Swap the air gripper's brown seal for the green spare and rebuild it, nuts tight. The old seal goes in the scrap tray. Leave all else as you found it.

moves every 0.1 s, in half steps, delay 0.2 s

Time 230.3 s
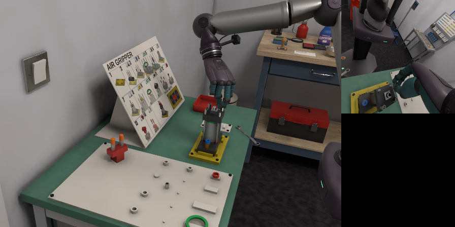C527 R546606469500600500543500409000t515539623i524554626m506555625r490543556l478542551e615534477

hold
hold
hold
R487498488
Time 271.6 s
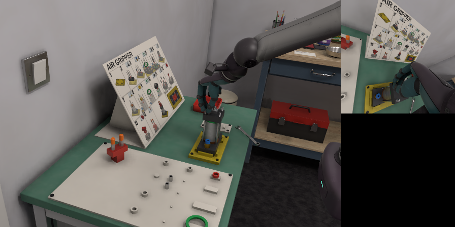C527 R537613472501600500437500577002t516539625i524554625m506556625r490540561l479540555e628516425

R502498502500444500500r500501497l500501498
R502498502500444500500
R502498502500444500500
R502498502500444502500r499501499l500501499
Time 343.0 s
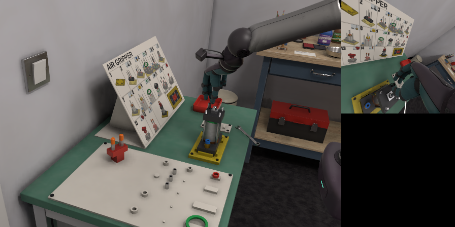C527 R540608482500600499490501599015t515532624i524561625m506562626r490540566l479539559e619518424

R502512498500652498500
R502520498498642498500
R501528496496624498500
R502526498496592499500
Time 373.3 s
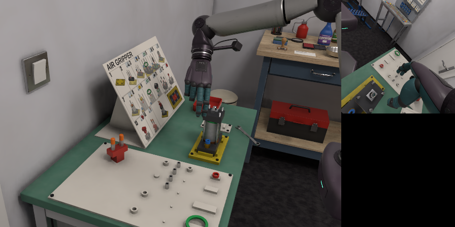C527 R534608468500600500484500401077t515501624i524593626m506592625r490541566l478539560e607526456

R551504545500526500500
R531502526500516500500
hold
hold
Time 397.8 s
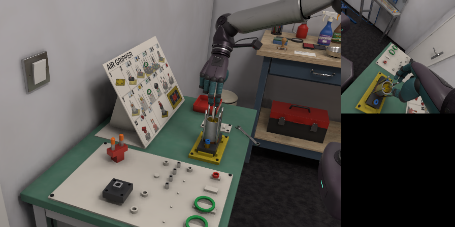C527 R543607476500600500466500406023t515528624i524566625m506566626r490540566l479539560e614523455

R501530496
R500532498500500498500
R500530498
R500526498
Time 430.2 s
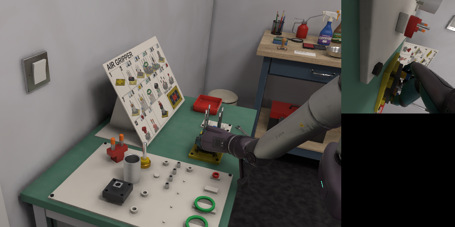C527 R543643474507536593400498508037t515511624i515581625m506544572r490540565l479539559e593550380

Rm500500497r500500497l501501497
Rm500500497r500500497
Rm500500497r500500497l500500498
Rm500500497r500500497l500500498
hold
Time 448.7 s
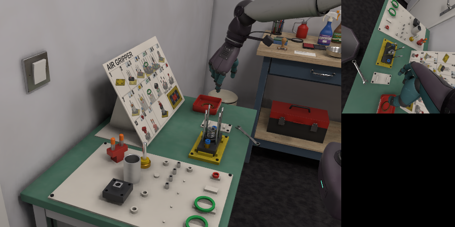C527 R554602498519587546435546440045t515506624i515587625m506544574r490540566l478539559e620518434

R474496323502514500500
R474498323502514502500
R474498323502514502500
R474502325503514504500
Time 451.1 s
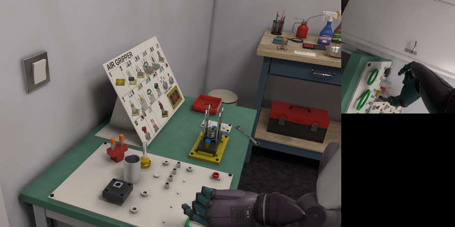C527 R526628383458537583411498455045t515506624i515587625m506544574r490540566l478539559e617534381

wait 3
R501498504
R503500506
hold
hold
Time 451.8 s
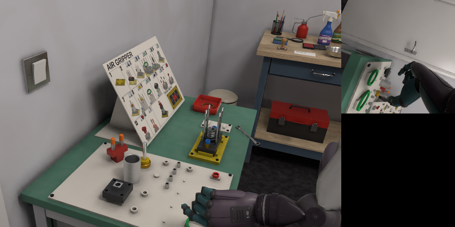C527 R526628383458537583410498456045t515506624i515587625m506544574r490540566l478539559e617534381

R502498502
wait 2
R499514508
R496530514
R496554514
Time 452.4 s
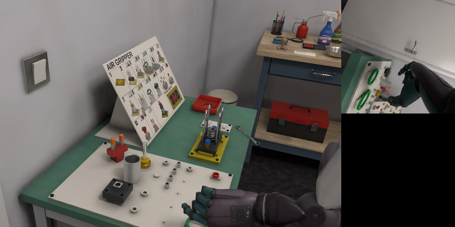C527 R526628384458537583410498455045t515506624i515587625m506544574r490540566l478539559e616534381

R497570510
R499576504
R502572502
R502558502
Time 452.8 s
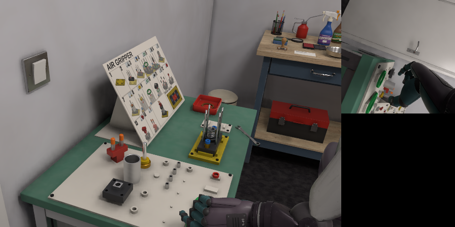C527 R526638385458537583410498455045t515506624i515587625m506544574r490540566l478539559e613540375

R502544502
R502526502
hold
hold
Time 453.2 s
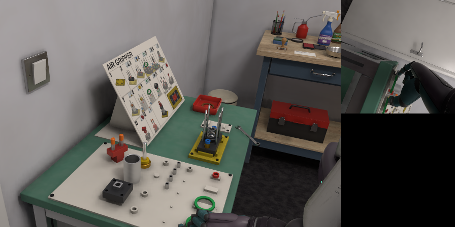C527 R526646385458537583410498456045t515506624i515587625m506544574r490540566l478539559e610546371

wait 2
Rt500504500i500495500
hold
Rt500504500i500495500
Rt500504500i500495500
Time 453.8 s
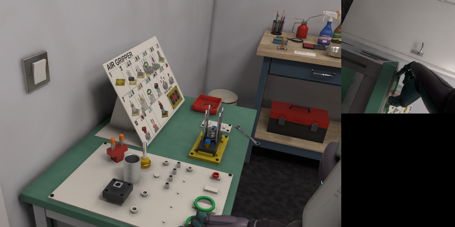C527 R526647385458537583410498455041t515509624i515584625m506544574r490540566l478539559e610547371

Rt500504500i500495500
Rt500504500i500495500
Rt500503500i500501500
Rt500504500
Rt500504500
Rt500504500
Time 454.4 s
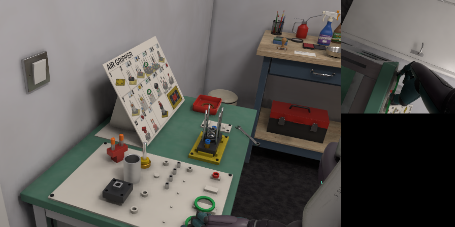C527 R526647385458537583411498455033t515514624i515580625m506544574r490540566l478539559e610547371

Rt500504500
Rt500499500
Rt500503500i501495500
Rt500507499i501490499m500500498r500500498l501500498
Rt501511498i501487499m500500497r500500497
Rt501511498i501489499m500500497l501501497
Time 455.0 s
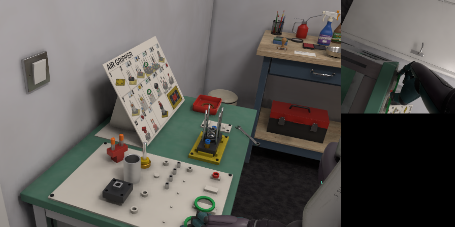C527 R526647385458537583410498455031t515517625i515581625m506544574r490540566l478539559e610547371

Rt501512498i501488499m500500497r500500497
Rm500500497r500500497l501500498
Rm500500497l500500498
Rm500500497r500500497l500500498
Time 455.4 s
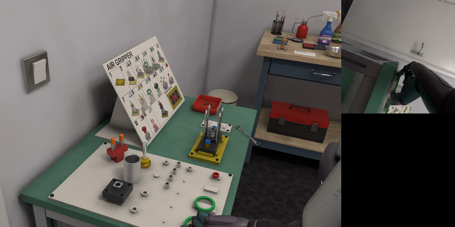C527 R526647385458537583410498455029t515519624i515580625m506544570r490540562l479540556e610547371

hold
Rm500500497r500501497l500501498
hold
R502494502m500500497r500501498l500501498
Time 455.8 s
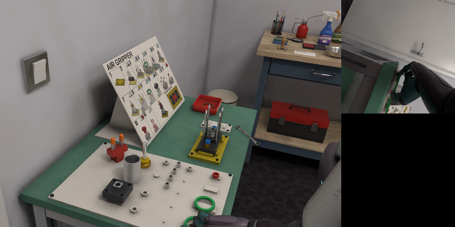C527 R526647385458537583410498455029t515519624i515580625m506544567r490540559l479540554e610547371

R502484502
R502470502
R502454502m500501499r499501499l500501499
R506438515500504498500
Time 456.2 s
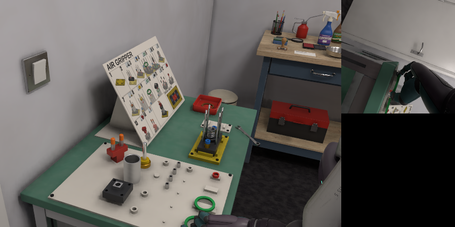C527 R526646385458537583410498455029t515519624i515580625m506544563r490541557l478541552e610545372

R515422536500508500500
R526412564500514500500
R535412587500518500500
R541416602502520500500
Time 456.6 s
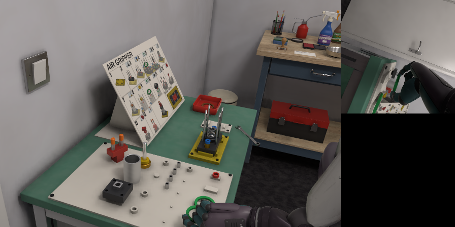C527 R527636388460537584409498458029t515519624i515580625m506545563r490542556l478542551e614537379

R544418611502522500500
R546422615500522500500
R543424618500522500500
R539432624500524500500
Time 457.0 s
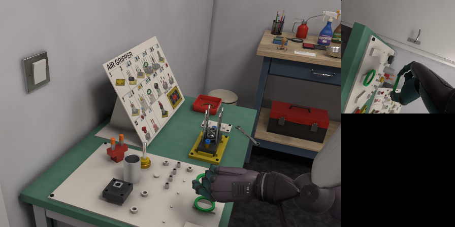C527 R533622404469537588405498467029t515519624i515580625m506545563r490542556l478542551e621526392

R532442629500528500500
R523456636502532500500
R514468641502534500500
R506478644500534500500
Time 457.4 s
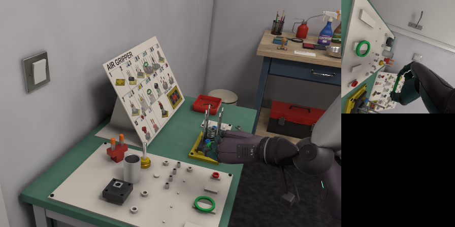C527 R540612424481537591402498480029t515519624i515580625m506545563r490542556l478542551e626519406

R501486645500534500500
R500492639500530500500
R504496630500522500500e483502506
R507500618500514500500e487502506
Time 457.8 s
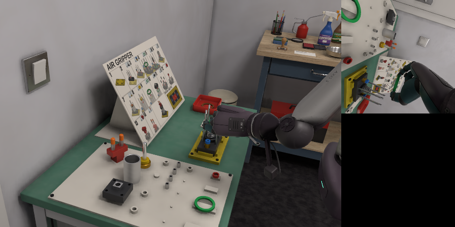C527 R541609447498537593400498499029t515519624i515580625m506545563r490542556l478542551e625519411

R512504608
R512506596
R512506580
R509504558
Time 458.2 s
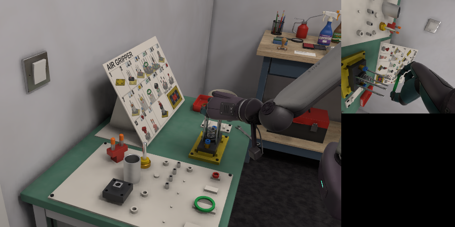C527 R542609465506537593400499507029t515519624i515580625m506545563r490542556l478542551e623519412

R508502535
hold
R503500506
hold
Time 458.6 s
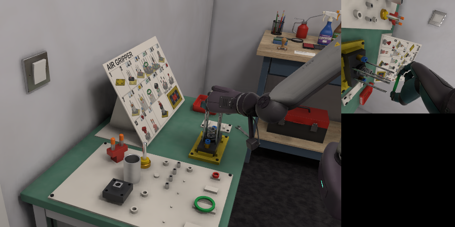C527 R543610474506537593400499507029t515519624i515580625m506545563r490542556l478542551e622519413

hold
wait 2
R504508502
R503518504
R503524504
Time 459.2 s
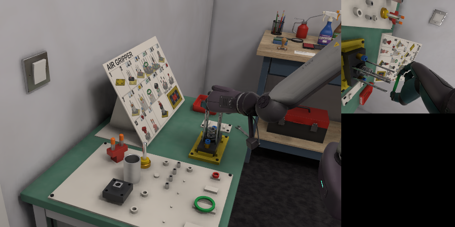C527 R544610474506537593400498507029t515519624i515580625m506545563r490542556l478542551e622519413

R501524504
R502522502
R502520502
R502528502
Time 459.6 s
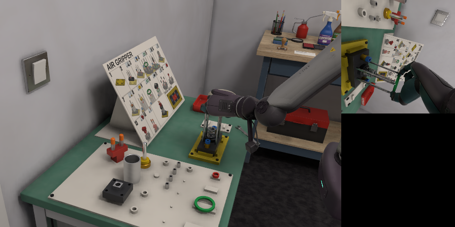C527 R544614475506537593400498507029t515519624i515580625m506545563r490542556l478542551e618520411

R504536502
R504552502
R502564502
R502574500
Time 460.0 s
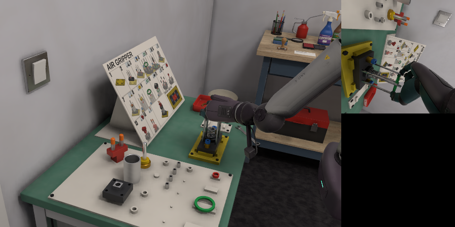C527 R544619475506537593400498507029t515519624i515580625m506545563r490542556l478542551e612523407

R502576500
R504576502
R504574502
R504560502
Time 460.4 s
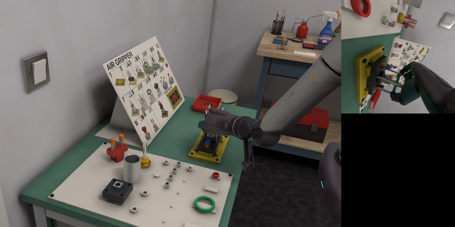C527 R544631475506537593400498507029t515519624i515580625m506545563r490542556l478542551e600531401

R502546502e457542476
R502534502e470532482
R502526502
R504516502
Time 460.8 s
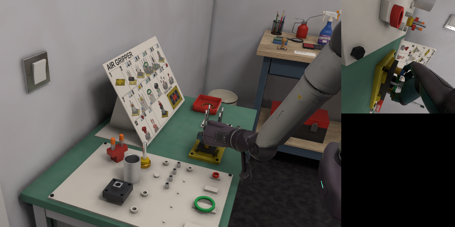C527 R544640475506537593400498507029t515518624i515580625m506545563r490542556l478542551e592538398

R504508502
hold
hold
hold
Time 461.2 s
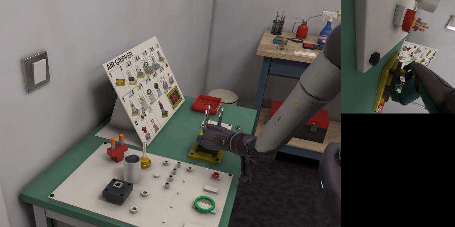C527 R544642475506537593400498507029t513519624i515580625m506545563r490542556l478542551e590540397

hold
Rt504511499r500501499
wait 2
R502500502
hold
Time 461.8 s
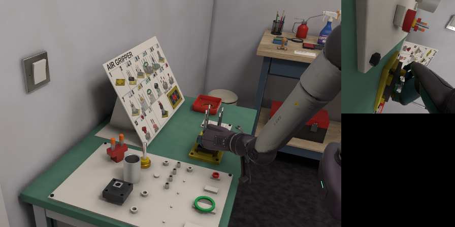C527 R544642475506537593400498507029t514519624i515580625m506545563r490543556l478542551e590540397

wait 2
Rt503507499i501493499
Rt500501500i500499500
Rt500498500i500502500
Rt500496500i500504500
Rt501490500i500508500m500500502r500499501l500499501
Rt502488500i500508500m500500503r500499502l501498504
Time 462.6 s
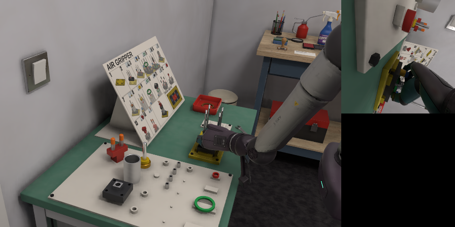C527 R544642475506537593400499507032t513517624i515582625m506545563r490543556l478542551e590540397

Rt502490500i500503500m500499509r500500505l500499503
R502498502t501497500i500499500r500499504l501498506
Ri500497500m500500512r500499507l500499503
Rt500502500m500500509r500499506l500500503
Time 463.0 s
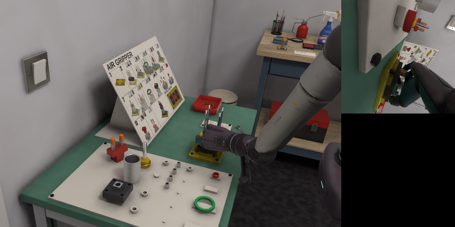C527 R544642475506537593400498507046t514505624i515589625m506544568r490542559l478541554e590540397

Rm500501508r500499506l500500502
Rm500501500
Rm500500496r500500504
Rl501500501
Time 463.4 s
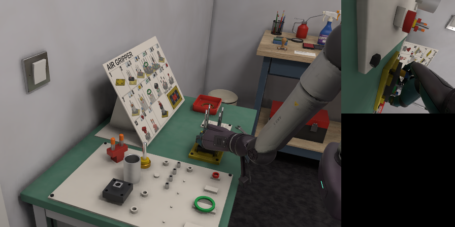C527 R544642475506537593400499507044t515507624i515586625m506544579r490540565l478540558e590540397

Rr500501503
R501494504
R501486504
R501470504r500501501
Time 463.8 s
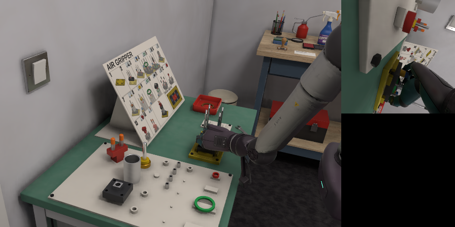C527 R544642475506537593400498507043t515507624i515586625m506544575r490540567l479540559e590540397

R503452504l500499500
R503434504r500501500
R503420504
R501410504r500501499
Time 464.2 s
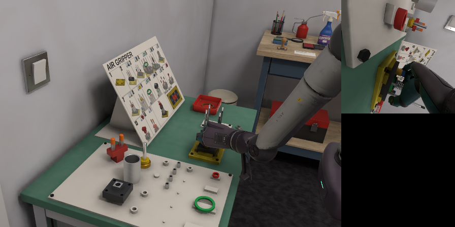C527 R544637475506537593400499507043t515507624i515586625m506544575r490540568l479539559e596535399

R501406504
R503404504r500500499
R504404502
R504412502
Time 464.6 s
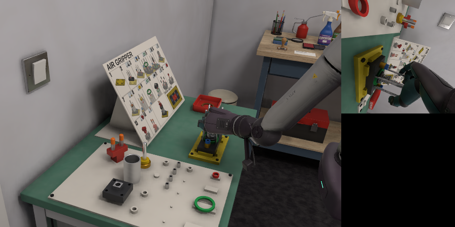C527 R544623475506537593400498507043t515507624i515586625m506544575r490541567l479539559e610524406

R502426500
R502444502
R502466500
hold
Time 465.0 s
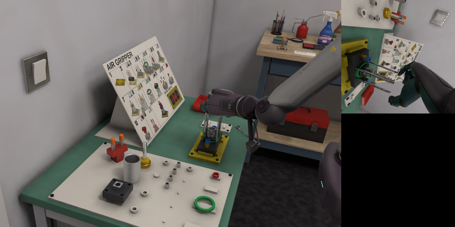C527 R544610475506537593400498507043t515507624i515586625m506544575r490541567l479539559e623518414

hold
hold
R502498502
hold
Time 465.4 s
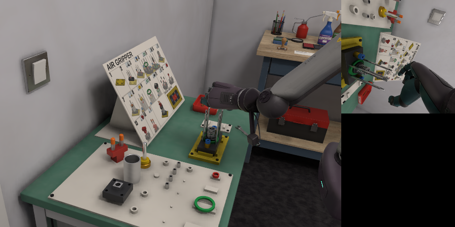C527 R544607475506537593400499507043t515507624i515586625m506544575r490541567l479539559e625518416

Ri501501500
Rt500497501i502505501m500500508
Rt500490501i505511501m499508529
Rt500484499i506516499m499536546
Rt501485498i506511499m500560541
Ri505509498m501547523
Rt500495499m501529504
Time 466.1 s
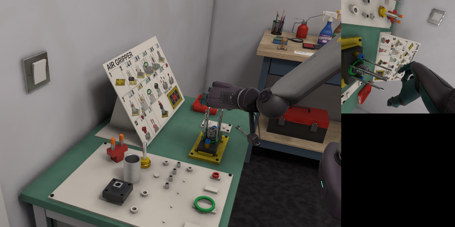C527 R544607475506537593400498507071t515495625i520600626m505561614r490541567l479539559e625518416

Rm501512499
hold
R500498498498498498500t500509501i500487501m500490500
R491496491493494493500t500511501i500485501m500488500
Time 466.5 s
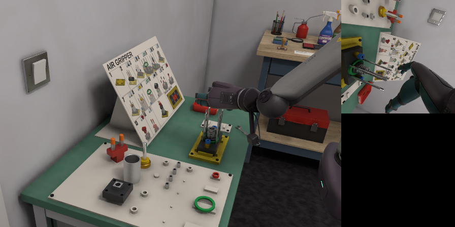C527 R544607475506537593400499507096t515488623i524606624m506604625r490541567l479539559e625518416

R478492481486490484500t500515501i500486501m500488500
R462488467475484473500t500513500i500490500m500489500
R449486455468478464500t500506500i500495500m500495500
R438482448461474457500t500506500i500496500m500495500
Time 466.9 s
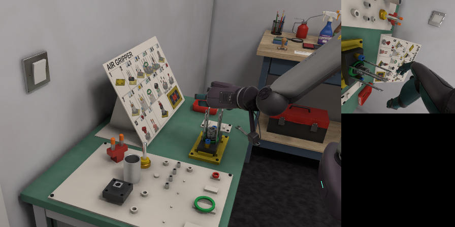C527 R542607473505541591400504504076t515501624i524590626m506592625r490541567l479539559e627517418

R431480443457470454500t500504500i499500500m500499500
R425478440456468454500t500508500i500498500m500497500r500500498l500501499e472502527
R423478438454466454500t500502500i500499500m500499500r500500499l500501500e452506528
R422482435452466451500i500501500l500500501
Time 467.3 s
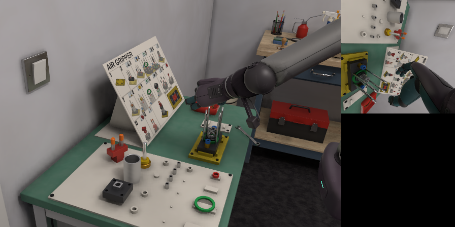C527 R532605465507557582404527489063t515509624i524586626m506586625r490541566l479539559e627516422

R420490433452462453500t500498500i500499500m500499500r500500501
R416504429454454468500i500499500
R412520428457448486500t500499500
R410540430461442507500
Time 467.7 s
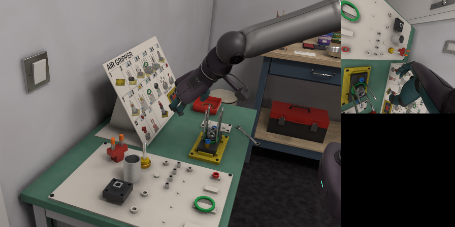C527 R519603454510573567418544464060t515510624i524585626m506585625r490540566l478539560e615519425

R410554432463438519500
R410564434464438528500
R409568436464438532500
R413566440466442532500
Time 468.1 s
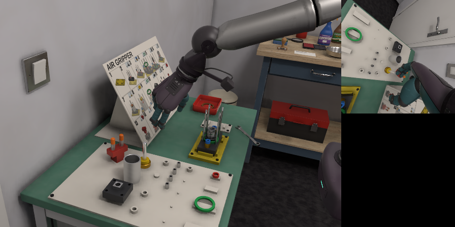C527 R504610442490586550435532431060t515510624i524584626m506584625r490540566l478539560e605523433

R420562447470448530500
R437548460475458525500
R453534470481468520500
R474520483488480513500
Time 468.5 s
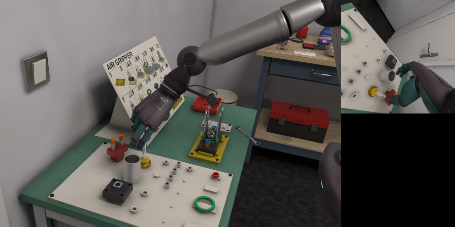C527 R488620432463589527456509411060t515510624i524584626m506584625r490540566l478539560e594531448

R489512491493490507500
hold
hold
hold
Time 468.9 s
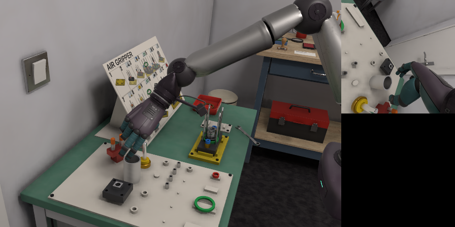C527 R483624429455588517466501406060t515510624i524584626m506584625r490540566l478539560e591535454

hold
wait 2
R504498501
R504500499
hold
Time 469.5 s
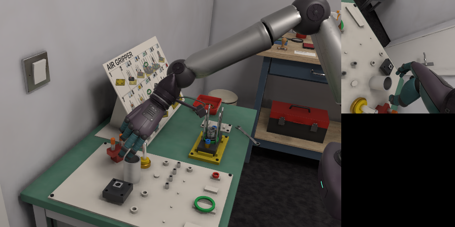C527 R483624428455588517466500406060t515510624i524584626m506584625r490540566l478539560e590536455

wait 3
R502496502
R502496502498498500500
hold
hold
R504498501500500500500
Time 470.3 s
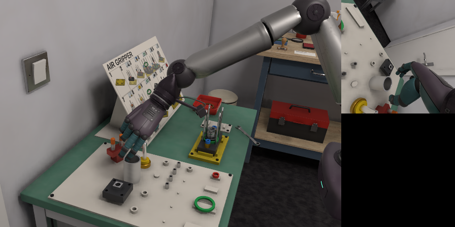C527 R483624428455588516467500406060t515510624i524584626m506584625r490540566l478539560e590536455

hold
hold
hold
R504512502
R504526502
